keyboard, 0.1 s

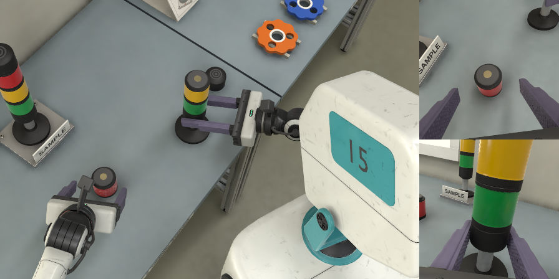R 40 1164 675, -95 21 22, 22 0 97, 55. L -159 1159 460, 8 76 65, 99 0 -12, 100. Base. Camera 1249, 7 89 46, 100 -7 0

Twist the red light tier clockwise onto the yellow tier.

R> x12 L> d1 f9 w8 x7
